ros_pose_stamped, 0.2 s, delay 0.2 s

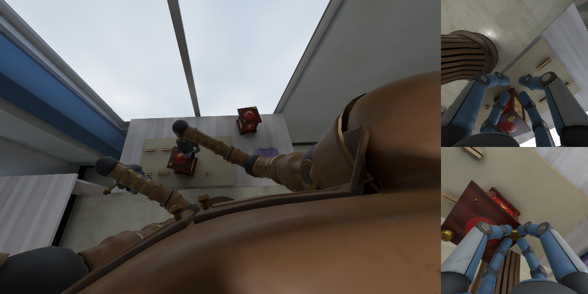R 548 22 942, 0 0 -100, -51 -86 0, 21, tips 0 -20 178, 20 1 178, 0 21 178, -21 0 177. L 431 340 997, 0 0 -100, 29 96 0, 36, tips 0 27 178, 28 0 179, 0 -28 179, -27 0 179. Camera 93 -22 1849, 41 -15 -90, -35 -94 0
right_pose: {position: {x: 0.5484, y: 0.0219, z: 0.9416}, orientation: {x: 0.965, y: -0.263, z: -0.001, w: 0.001}}
right_gripper: {position: 0.0215}
right_thumb: {thumb_x: 0.0000, thumb_y: -0.0202, thumb_z: 0.1777}
right_index: {index_x: 0.0200, index_y: 0.0008, index_z: 0.1776}
right_middle: {middle_x: -0.0001, middle_y: 0.0209, middle_z: 0.1780}
right_ring: {ring_x: -0.0210, ring_y: 0.0003, ring_z: 0.1774}
left_pose: {position: {x: 0.4312, y: 0.3399, z: 0.9967}, orientation: {x: 0.149, y: 0.989, z: -0.002, w: 0.001}}
left_gripper: {position: 0.0356}
left_thumb: {thumb_x: 0.0000, thumb_y: 0.0271, thumb_z: 0.1783}
left_index: {index_x: 0.0278, index_y: -0.0003, index_z: 0.1786}
left_middle: {middle_x: 0.0000, middle_y: -0.0281, middle_z: 0.1790}
left_ring: {ring_x: -0.0274, ring_y: 0.0002, ring_z: 0.1786}

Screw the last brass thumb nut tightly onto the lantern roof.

right_pose: {position: {x: 0.5488, y: 0.0231, z: 0.9425}, orientation: {x: 0.966, y: -0.260, z: 0.000, w: 0.000}}
right_gripper: {position: 0.0257}
right_thumb: {thumb_x: 0.0000, thumb_y: -0.0231, thumb_z: 0.1774}
right_index: {index_x: 0.0224, index_y: 0.0009, index_z: 0.1775}
right_middle: {middle_x: 0.0001, middle_y: 0.0236, middle_z: 0.1780}
right_ring: {ring_x: -0.0228, ring_y: 0.0005, ring_z: 0.1775}
left_pose: {position: {x: 0.4313, y: 0.3399, z: 0.9966}, orientation: {x: 0.149, y: 0.989, z: -0.002, w: 0.001}}
left_gripper: {position: 0.0352}
left_index: {index_x: 0.0278, index_y: -0.0005, index_z: 0.1786}
left_middle: {middle_x: 0.0000, middle_y: -0.0282, middle_z: 0.1790}
left_ring: {ring_x: -0.0270, ring_y: 0.0000, ring_z: 0.1786}
